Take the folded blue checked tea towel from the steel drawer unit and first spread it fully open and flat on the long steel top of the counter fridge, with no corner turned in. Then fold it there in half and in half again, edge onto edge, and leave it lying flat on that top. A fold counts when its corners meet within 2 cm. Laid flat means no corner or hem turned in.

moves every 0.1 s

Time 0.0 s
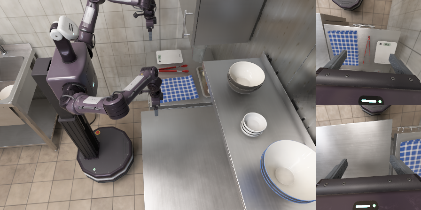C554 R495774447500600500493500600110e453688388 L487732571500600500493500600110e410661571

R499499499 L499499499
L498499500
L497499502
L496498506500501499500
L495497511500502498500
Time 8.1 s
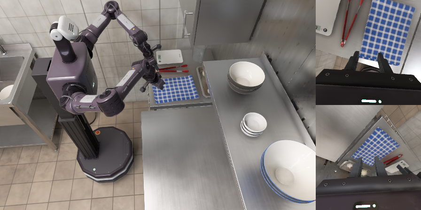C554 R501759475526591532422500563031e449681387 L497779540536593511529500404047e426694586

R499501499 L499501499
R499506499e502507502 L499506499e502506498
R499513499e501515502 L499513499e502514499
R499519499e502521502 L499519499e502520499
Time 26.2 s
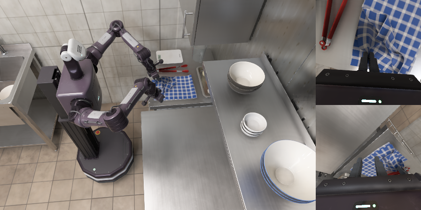C554 R501791475526591532422500563031e449713387 L501811539536593511529500404004e429728585

hold
L494511499
L489523499
L489522499
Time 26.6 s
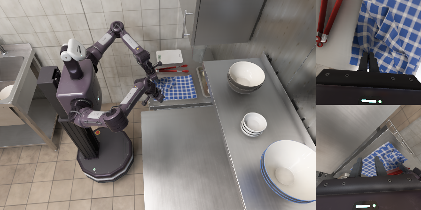C554 R501791474526591532422500563031e449713387 L498818539536593511529500404004e429730585

L491515499e501505501
L494509498e501501500
L496505498500500500512
hold
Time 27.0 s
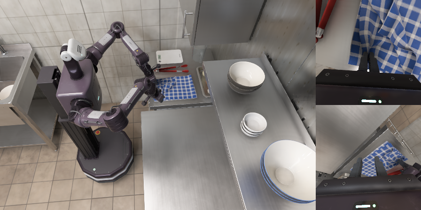C554 R501791474526591532422500563031e449712387 L496822538536593511529500404004e429731586

hold
hold
hold
hold
hold
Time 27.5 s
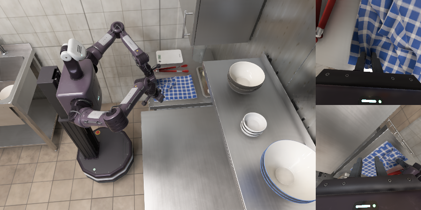C554 R501791475526591532422500563031e449712387 L496822538536593511529500404016e429732586

L499496500
L499494500500500500484
L499495499
hold
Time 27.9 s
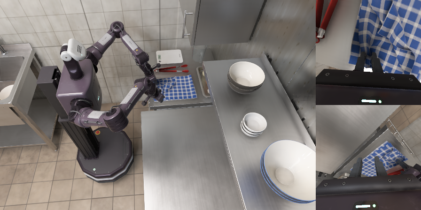C554 R501791475526591532422500563031e449712387 L496820538536593511529500404016e429731586

hold
hold
hold
hold
hold
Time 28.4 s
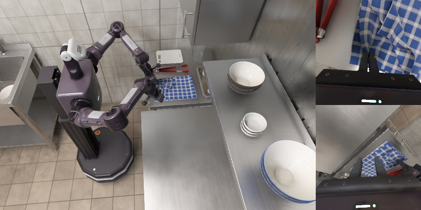C554 R501791475526591532422500563031e449712387 L496820538536593511529500404003e429731586

L504488500
L508478500
L510474500
L509476500
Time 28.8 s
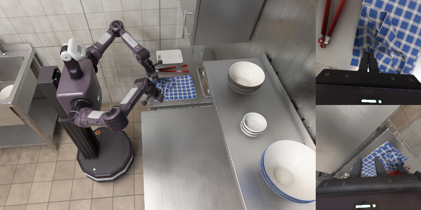C554 R501791475526591532422500563031e449712387 L500811539536593511529500404003e428728585

L505485500
L501495500
hold
hold
L499499499
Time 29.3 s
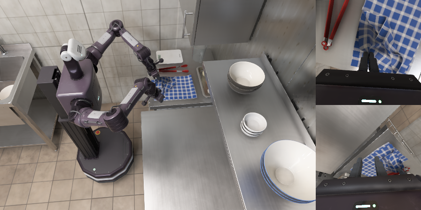C554 R501791475526591532422500563031e449712387 L501809539536593511529500404003e429727584

R498502502500500500484 L498501499
R494514515502499498500 L493510500
R489528529503498497469 L489519502
R487533535503498497500 L487523503e498507504
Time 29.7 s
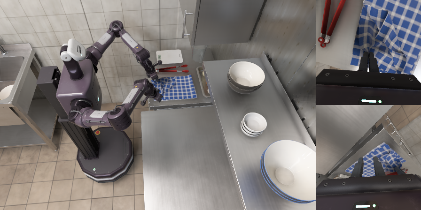C554 R498800483527590535421500561018e453716390 L498815539536593511529500404003e428729586

R489532534504499497500 L488522503
R494529527e514515521 L492517501
R499523519502500499500e511512520 L495512499500500500510
R500516511e507510513 L497507499500500500506
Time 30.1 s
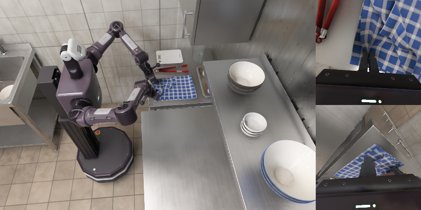C554 R497812495529588538420500561000e459722400 L496821540537592511529500404003e427731587

R500510505e504507507 L497506499500500501514
R500505502 L497506501
R500502500 L497506503500501501521
L498500503
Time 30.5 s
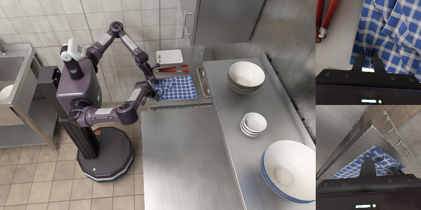C554 R497814496529588538420500561000e460724402 L495822541536593511529500404024e427732587

L497500503500500500508
L497500504
L498500504500500500508
L498500504
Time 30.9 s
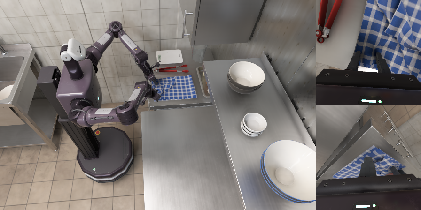C554 R497814496529588538420500561000e460724402 L495822543537592510529499404040e425733589

L498500503
L498500503
L498500504
hold
